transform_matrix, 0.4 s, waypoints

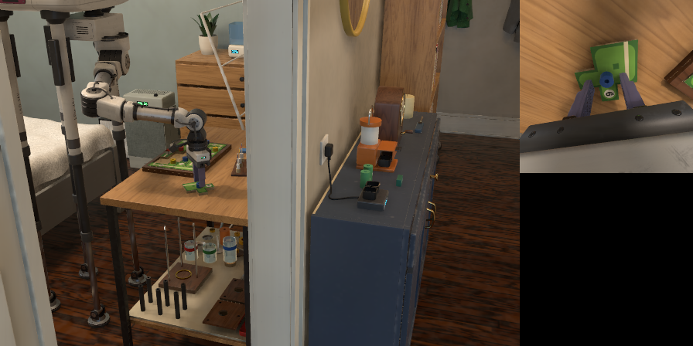R 721 -276 15, 0 1 -100, -71 70 1, 42. Base. Camera 1566 -1974 820, -32 87 -38, 94 34 -1
matrix: -0.704 -0.710 -0.003 0.721 -0.710 0.704 0.005 -0.276 -0.002 0.006 -1.000 0.015; gripper: 0.042
base: 0.000 0.000 0.000

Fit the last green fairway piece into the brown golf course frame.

matrix: -0.704 -0.710 -0.001 0.721 -0.710 0.704 0.003 -0.276 -0.002 0.003 -1.000 0.005
